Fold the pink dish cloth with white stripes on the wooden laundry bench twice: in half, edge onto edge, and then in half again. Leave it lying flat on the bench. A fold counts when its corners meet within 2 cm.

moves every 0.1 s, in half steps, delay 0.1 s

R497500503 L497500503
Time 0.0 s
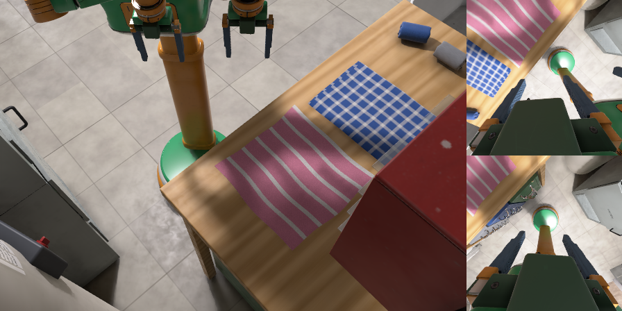C562 R452695421499600502400499505080e401642415 L502694420500600502400500504080e536638458

L497500500
L497498494497494506500
L498498485493486510500
L499498472491480519500
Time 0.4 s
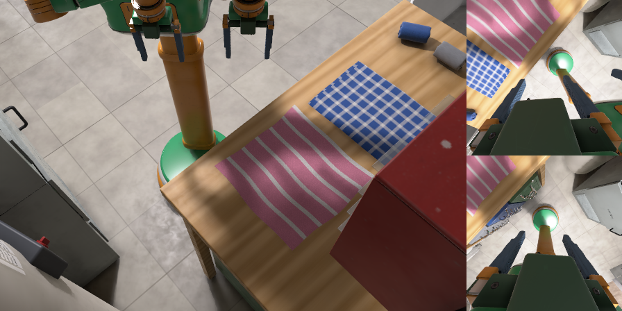C562 R452695421499600502400499505080e401642415 L502694418496600500400496500080e537640459

L501498457488472525500e518536501
L504498446487464532500e520544502
L506500435487456537500e521554498
L510506425489452541500e521566486
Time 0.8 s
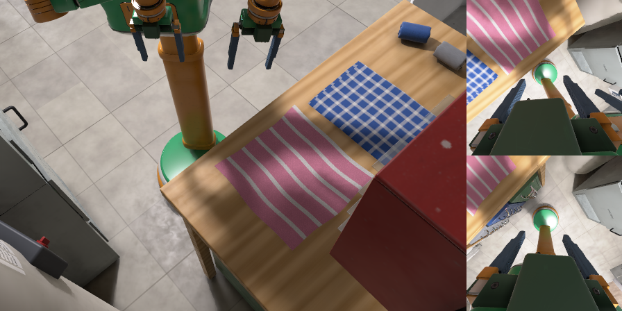C562 R452695421499600502400499505080e401642415 L503693406475596489407473477080e541649458

L509516416493450546500e517574475
L506528408499450545500e513576463
L498542402506452541500e501576449
Re500498500 L486554400511456535500e492568435
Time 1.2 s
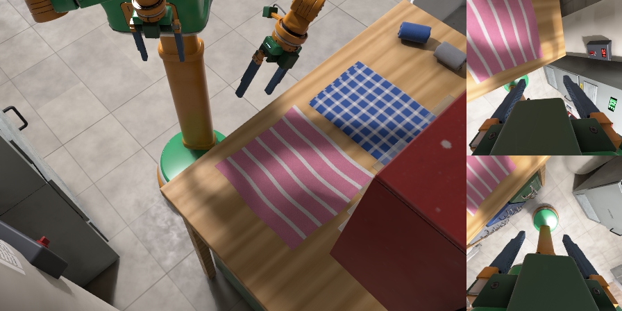C562 R452695421499600502400499505080e401642415 L504699387451584477433447448080e543665450

L472566398515460528500e480556424
L459570400519466515500e468540416
L449574404519470504500e457526408
R497500503 L447570407515474489500e447506407
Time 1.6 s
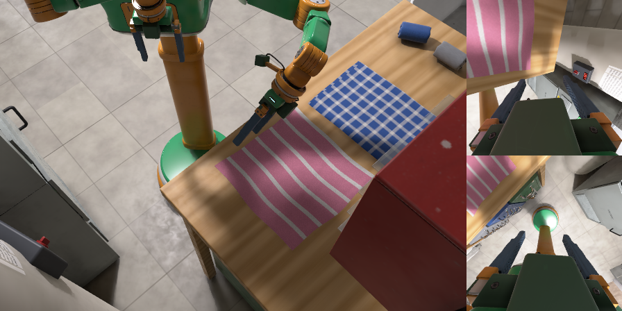C562 R452695421499600502400499505080e401642415 L497714366445580477456449427080e537675432

L451560411510478477500e437492412
L467542415503480465500e432476421
L487520414494480454500e426462429
L519502417484486444500e433454446
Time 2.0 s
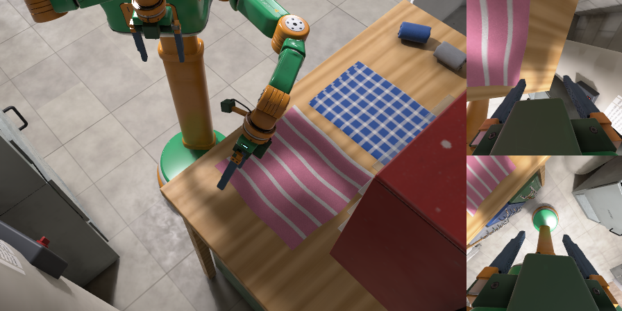C562 R452695421499600502400499505080e401641415 L490724348468592475456463418080e522671415

Re499500499 L559494430479500437500e446458464
L591488445480512433500e460466479
L606478456483518433500e470472486
L602464461485518437500e476474491
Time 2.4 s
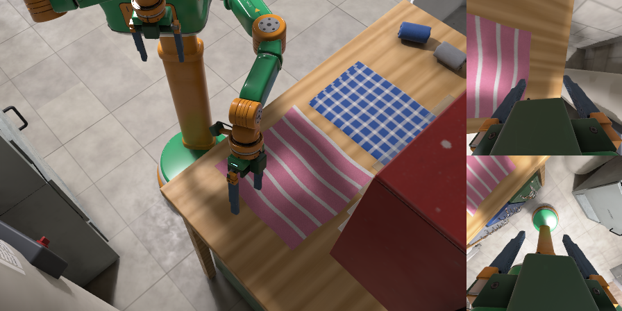C562 R452695421499600502400499505080e402641415 L507722335508593464438477425080e513663410

L591452467488514445500e476476491
L574448473490510452500e480480495
L556452481493508461500
L539464490496506472500
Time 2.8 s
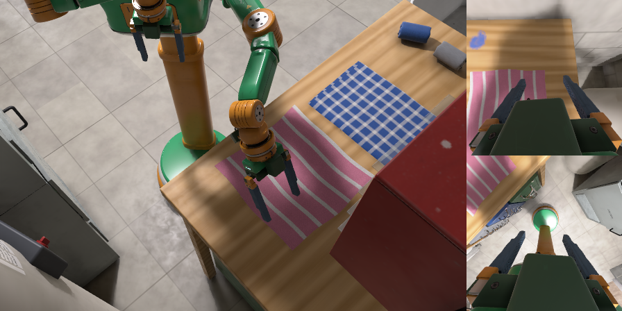C562 R452695421499600502400499505080e401641415 L524712328535583457427495432080e509659408

L521478498498502485500
L507490501498500493500
hold
hold
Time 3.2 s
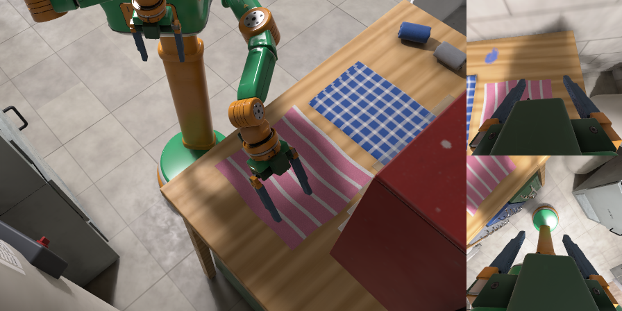C562 R452695421499600502400499505080e402641415 L527710327540580456426500433080e508658408

hold
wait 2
L498498509
L496498510
hold
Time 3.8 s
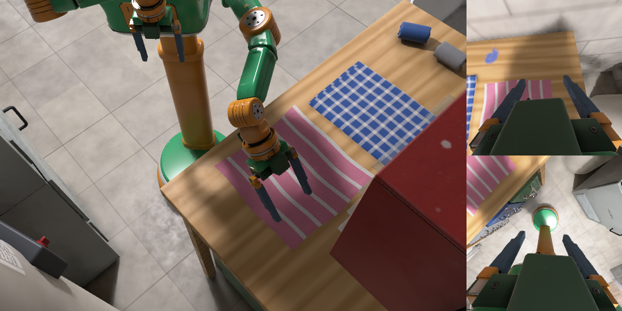C562 R452695421499600502400499505080e401641415 L527709328540580455426500433080e509658409

hold
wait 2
R497504503 L499504504
R497516503e501522499 L499516504e497516500
R497534503e501540499 L497532506e497534500
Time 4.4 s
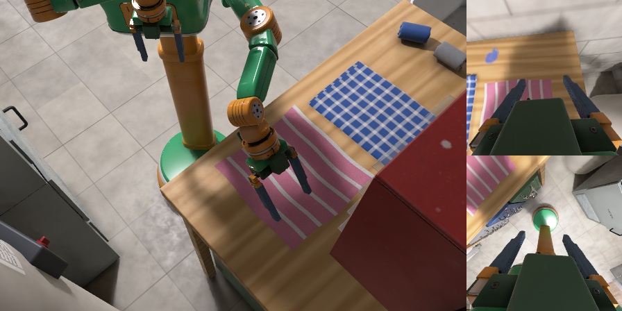C562 R452696421499600502400499505080e401643415 L527710328540580456426500433080e509659409

R499548501e501550499 L496544504e499548499
R499554501e500550497 L497552503e499550499
R497550503e500546497 L499550504e499546499
R497542503e499542499 L499542504e499542499
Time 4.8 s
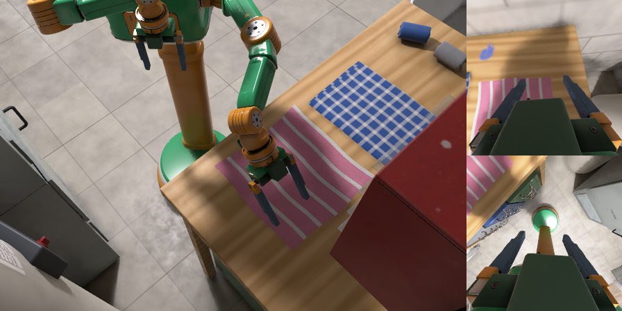C562 R452706421499600502400499505080e402653415 L527720328540580456426500433080e510668409

R497536503e500538500 L499534504e496540499
R497536503e500540500 L496534504e496540499
R497536503e500540500 L496534504e496540499
R499532501e501538501 L497532503e497540500
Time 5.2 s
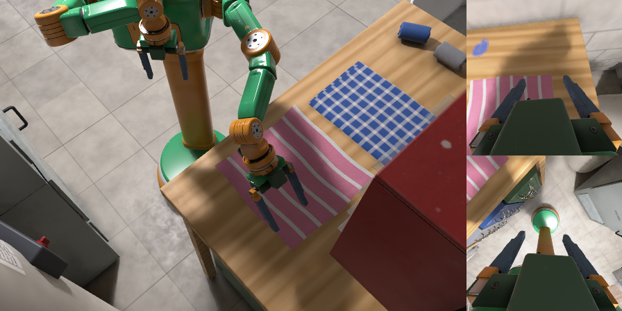C562 R452714421499600502400499505080e401661415 L527728328540580456426500433080e509676409

R499520501e502530504 L499520504e497532500
hold
hold
hold
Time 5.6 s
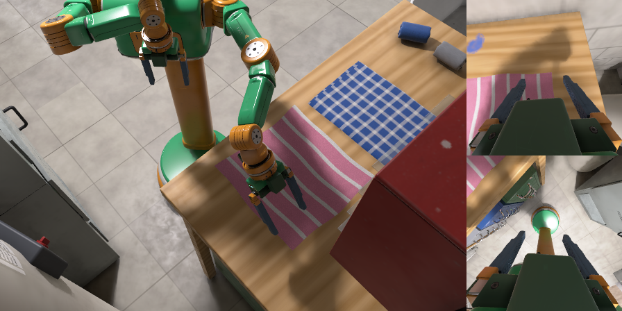C562 R452717420499600502400499505080e401664415 L527732328540580455426500433080e509680409

hold
hold
R507502493496494499500 L499502501
R516502480491488498494 L499504501500500500494
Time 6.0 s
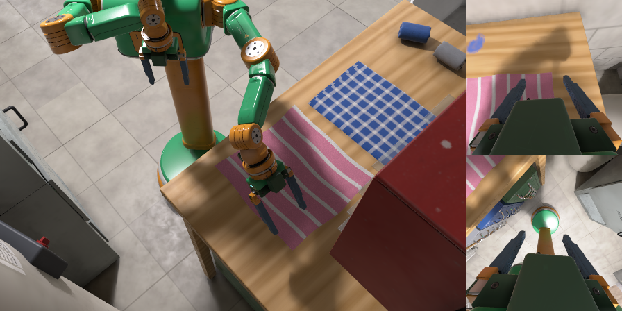C562 R452718420499600502400499505080e402664415 L527732328540580456426500433080e509680409

R524504471487484496500 L499506504
R527506468484482496496 L499506504499500499490
R530508465481478496500 L499506504
R532510459481476496495 L499508504500500500495
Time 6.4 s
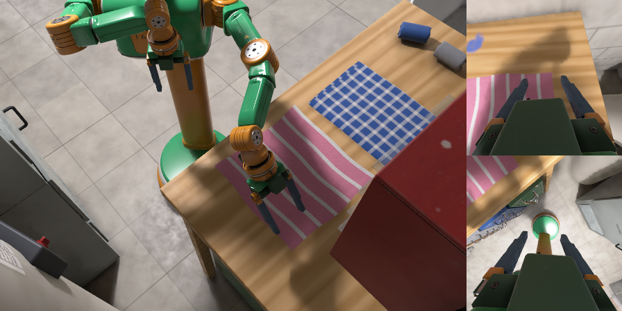C562 R458718414501600493400501493070e406665415 L527733328540580455426500433070e509681409

R535512453480474495500 L499508504
R539514449479474494495 L500508503500500500495
R543514447479472494500 L500508503
R546516447477472492495 L500510503500500500495
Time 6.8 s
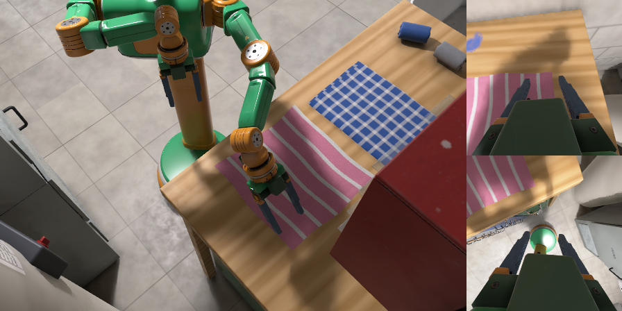C562 R466721404506598481403501474060e410667415 L527735328540580455426500433060e509682408

R545520449477472492500 L500510503
R540524450477472492495 L499508504500500500495
R538526450480474492500 L499508504
R536528455483476489496 L499508504500500500496
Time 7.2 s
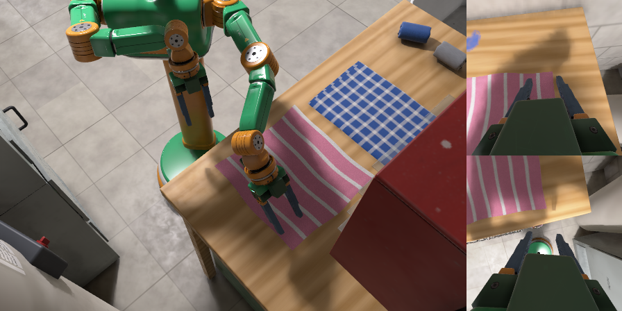C562 R476725393515594469410499456050e413672414 L528737328540580456426500433050e509683408

R537530458484478488500 L499508504
R537532460485478489497 L500508503500500500497
R532532462486480492500 L500506503
R528532463487482491497 L499506504500500500497
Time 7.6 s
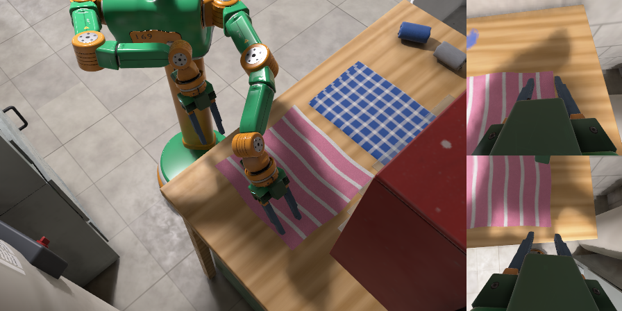C562 R484732384526589463418500442043e415678413 L528739327540580456426500433043e509684408

R523532469488484492500 L497506506
R516528477491488492500 L497504506
R508516488
R503506497497498497500
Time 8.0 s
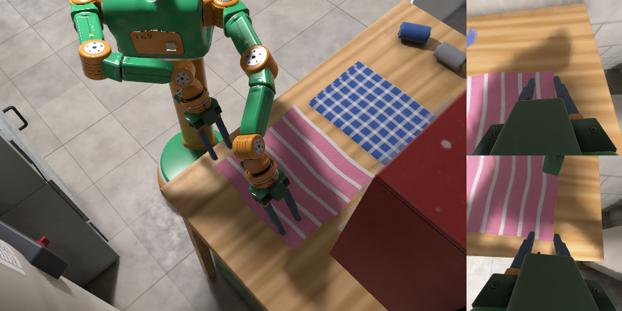C562 R488738378534585460424499435040e415683412 L528741327540580456426500433040e509684408

hold
hold
hold
hold
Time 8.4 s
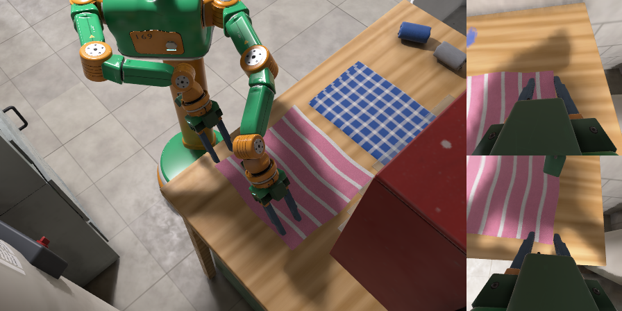C562 R489739378534585460425499434040e415683412 L528741327540580456426500433040e509684408

R494498503
hold
hold
hold
R500510503 L500508503497500497500
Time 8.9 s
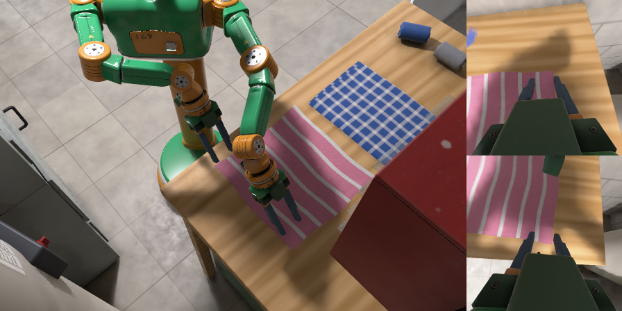C562 R488738378534585460425499434040e415683412 L528741327540580456426500433040e509684408

R503518503499500499500 L501518499496500496500
R506526500 L507526495494500495500
R507528498497500497500 L508528494494500495500
R506526500 L507524495493500493500
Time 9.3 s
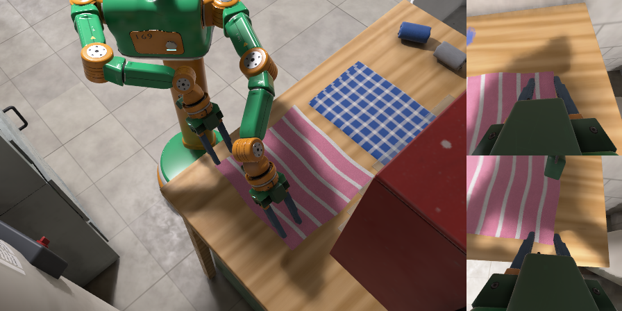C562 R490743377535584459425499434040e416686412 L529745326543578453426500433040e508688407

R504522501497498497500 L506522497493500493500
R501518501 L503518500
R500514503499500499500 L499516501
R497510503 L497514503
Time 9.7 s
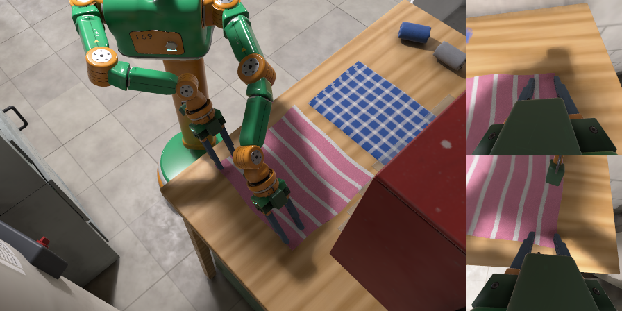C562 R491747377536583458425499434040e417688412 L531749324545574451426500433040e507691407

R497510503 L499510504
L497508506
R499506499
L499510504
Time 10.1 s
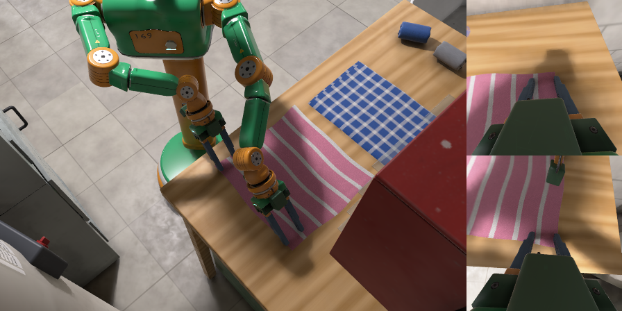C562 R491748377536583457425499434040e417689412 L531750324545574450426500433040e506692407

hold
hold
R499504499501500501492 L499508504501500501492
R497504500501500501490 L497506506501500501490
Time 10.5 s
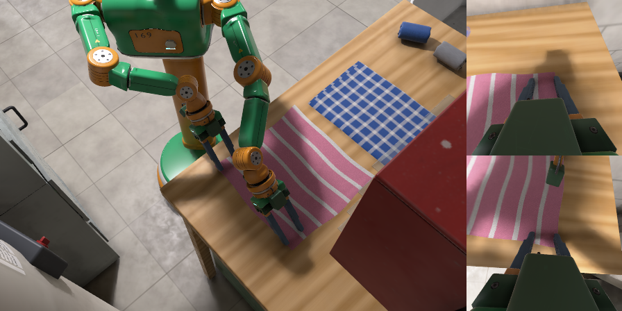C562 R491748377537583457425499434039e417689412 L531750324545573450426500433040e506692407

R499504501500500500496 L499504504501500501492
L499504504501500501490
hold
L500504503503500500509
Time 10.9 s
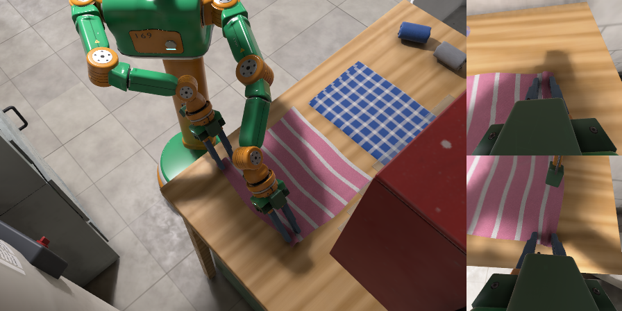C562 R491748377537583457425499434029e417689412 L531750325545574449426499433021e507692407

hold
L499504504501500501500
hold
hold
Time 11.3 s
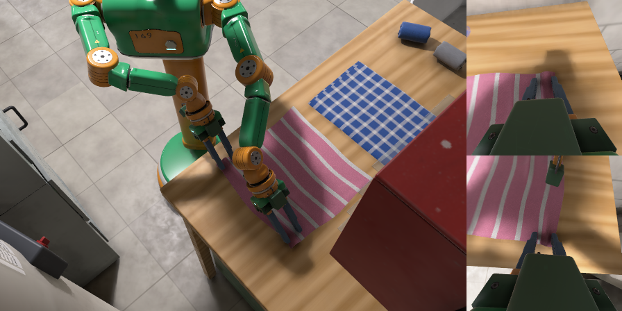C562 R491748377537583457425499434029e417689412 L531750325545574450426500433029e507692407

hold
R499504501501500501494 L499504504501500501492
hold
L499504501501500501503
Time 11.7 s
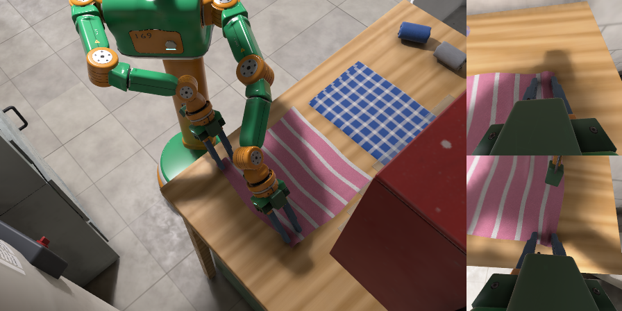C562 R491748377536583458425499434024e417689412 L531750325545574450426499433022e507692407

hold
R499504499500500500495 L499504504501500499493
L499504504
hold
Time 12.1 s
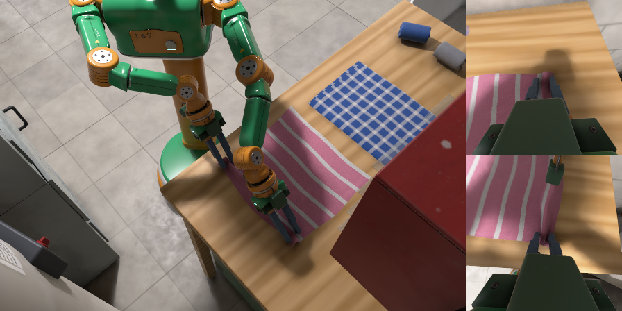C562 R491748377536583457425499434019e417689412 L531750325545574450426500433017e507692407

hold
R499504501500500500495 L500504503501500501496
hold
hold
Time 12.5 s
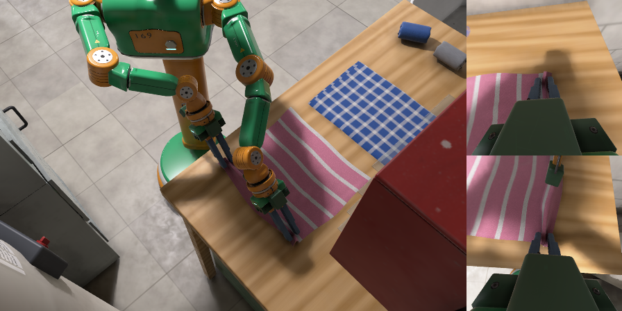C562 R491748377537583457425499434014e417689412 L531750325545574450425500433014e507692407

hold
R499504501501500501495 L500504503500500500495
hold
hold
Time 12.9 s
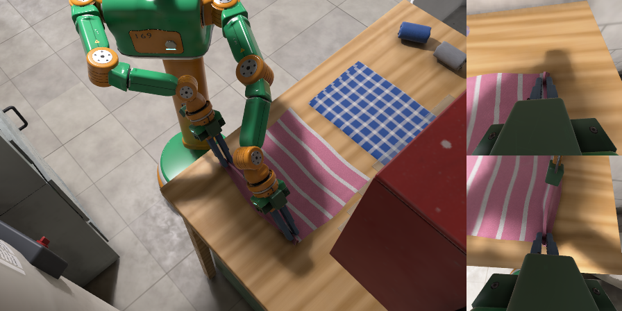C562 R491748377536583457425499434009e417689412 L531750325545574450425500433009e507692407

hold
R499504501500500500497 L499504504501500501497
R499504501500500500504 L499504504501500501504
hold
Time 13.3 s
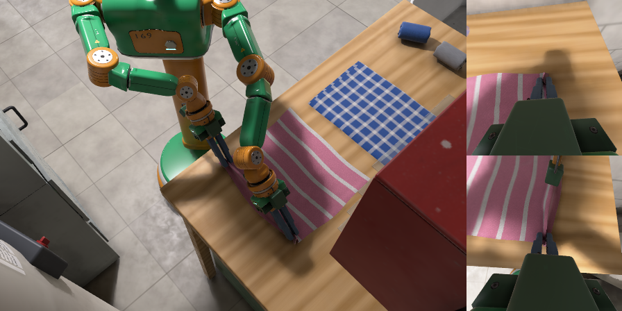C562 R491748377536583457425499434008e417689412 L531750325544574450425499433007e507691407

hold
R499504501501500501490 L500504503501500499490
hold
hold
hold
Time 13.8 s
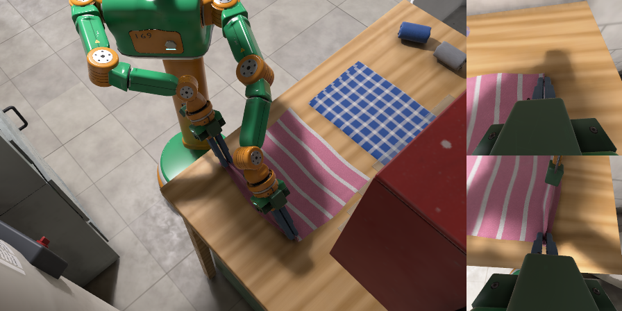C562 R491748377536583457425499434007e417689412 L531750325545574450425500434002e507692407

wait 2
R497498497 L496500502
R496494496500500500500 L494496497500502500500
R493488496499500499500 L493490496499502499500
R490484496 L490484496499502499500
R489482498497500497500 L489480498497504497500
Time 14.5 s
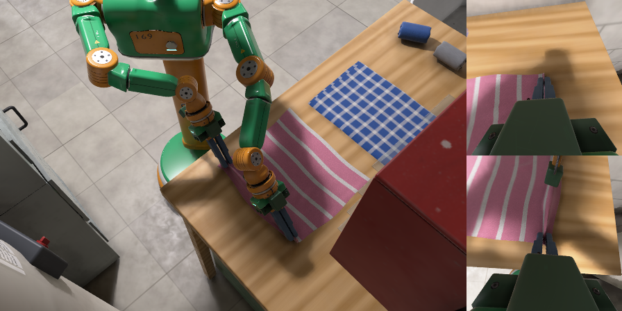C562 R490747376536583457425499434006e416688412 L530750323545574449425500434002e506691407

R489482498 L489480500496504499500
R489480498 L489480500496504499500
R490478496499500499500 L489478498497504497500
R488478495497500497500 L489478498497506497500
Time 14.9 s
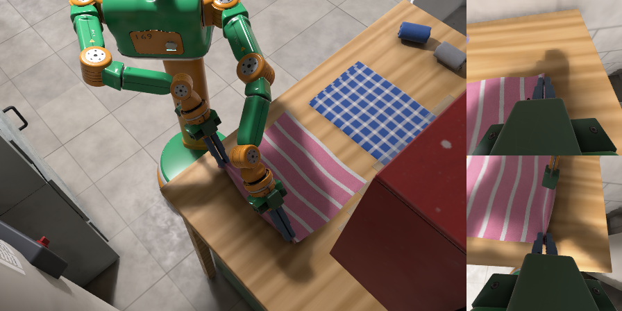C562 R488743375537582456425499434006e413685411 L528745322544572446423500436002e507689407

R486476492 L486476498497506497500
R486474492499500499500 L487474496497504497500
R487472493497500497500 L486472495497504497500
R487474493 L488470495494506497500
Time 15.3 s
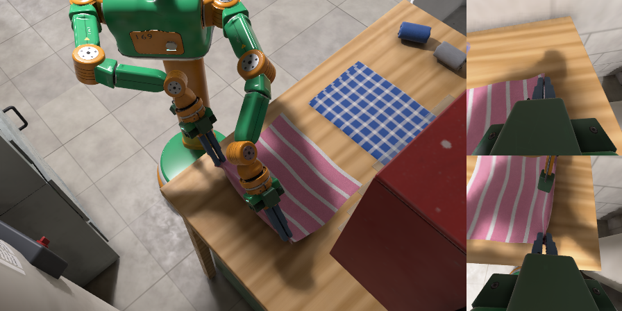C562 R486738373539581455425499434006e410683411 L526741320543570444421500439002e507686407

R486472492497500497500 L490468496494508497500
R487472491497500497500 L490470496494508497500
R488470492497500497500 L488468495496508496500
R487468493497500497500 L487466493496508496500
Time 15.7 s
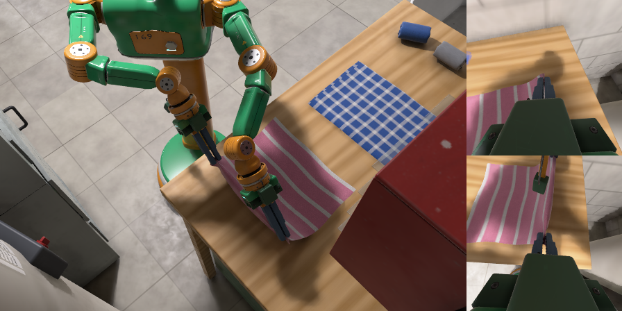C562 R483732370540579454425499434006e407680410 L523734318542567439418499443002e508683408

R487468493497500497500 L488466495496508499500
R487468493497500497500 L487466496496506499500
R488470495496500499500 L489466498496506496500
R488470495496500499500 L489468498496506496500
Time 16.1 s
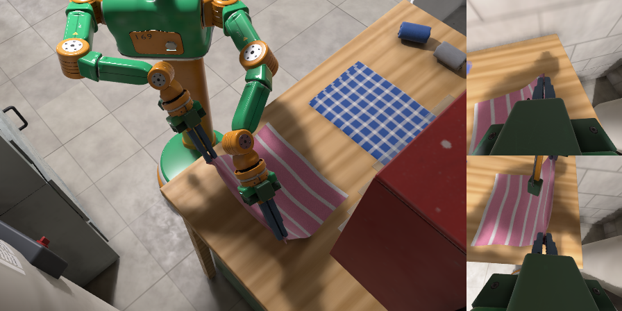C562 R481725369541577452425499434006e404677411 L521727316540565435415499447002e509680408

R488472495497502497500 L490470496494508497500
R490472493 L488470495496506499500
R491472495497500497500 L490472496497506497500
R491474495 L490474496497506497500
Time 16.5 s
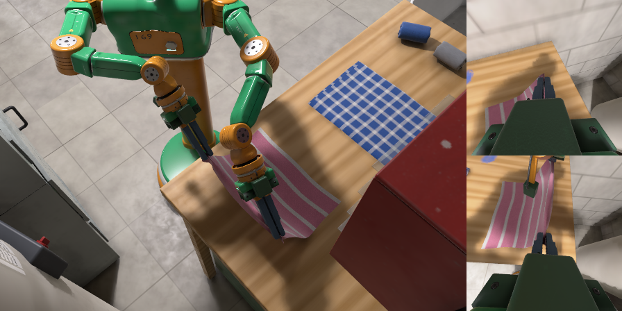C562 R479719367542576451425499434006e402675411 L519721315538563432413499451002e509678409

R491476495497500497500 L493476496496506499500
R491480498 L491478498496504499500
R491484498 L493484499
R494490500499500499500 L494490500499502499500
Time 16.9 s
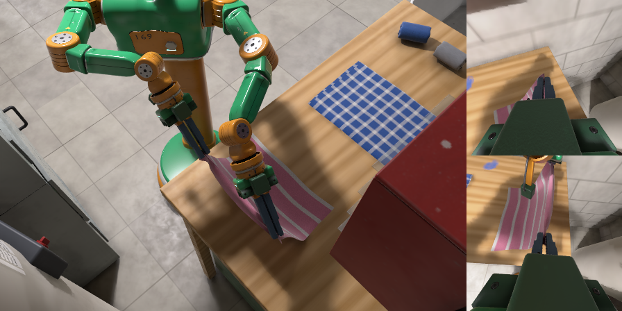C562 R478715366543575450425499434006e400673411 L518716313536561429411500454002e508677409

L497496503
hold
R497500503
hold
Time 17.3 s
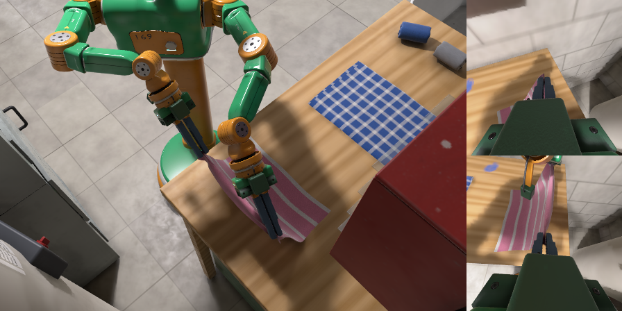C562 R478714365543574449425499434006e400673411 L518715313536560429411500455002e508677409

R500504506 L502502510500498500500
R502508510500498500500 L506504514501496501500
R506510511 L511506515504496501500
R509510514 L512510517504496501500
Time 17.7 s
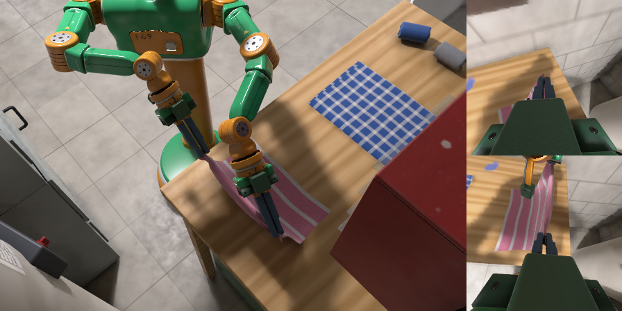C562 R479715366544574450425499434006e400674411 L519716314537562430412500453002e509676410

R509512514 L511512518504494501500
R509514517500498500500 L512510519504494504500
R509514517 L514510521506494503500
R509514517500498500500 L515512522506494503500
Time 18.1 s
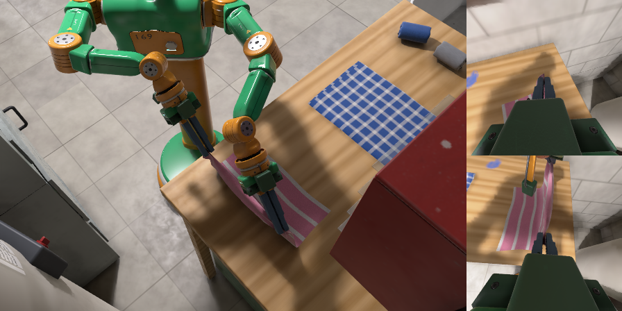C562 R481718369544574450426499433006e402674411 L522719317538565434414500450002e511677410

R509516519500498500500 L516514523506492503500
R511516521500496500500 L518516522506492503500
R512518519 L518516522506492503500
R512520519 L518518522506492503500
